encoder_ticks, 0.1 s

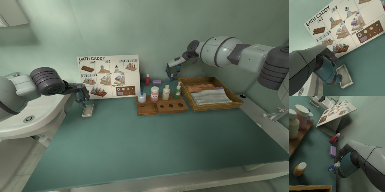R joints -55 143 72 51 135 -56 -73, 969 -310 92, 14 -5 -99, 34 94 0, 11, tips 22 40 153, 30 73 154, 6 69 155. L joints 108 67 -81 118 52 -68 61, 721 309 87, -1 0 -100, -100 -7 1, 41, tips 22 -27 153, 30 -88 155, 5 -89 154. Torso joints 371. Base. Head -6 41. Camera 239 -8 528, 75 -7 -66, -10 -100 0
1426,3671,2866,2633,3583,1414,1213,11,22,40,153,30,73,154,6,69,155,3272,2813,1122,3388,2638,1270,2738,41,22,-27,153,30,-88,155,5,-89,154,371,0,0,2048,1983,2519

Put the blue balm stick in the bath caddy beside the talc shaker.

1455,3660,2865,2656,3579,1392,1223,0,22,53,149,29,65,151,6,63,153,3272,2813,1122,3389,2637,1270,2739,41,22,-27,153,30,-88,154,5,-88,154,371,0,0,2048,1983,2519
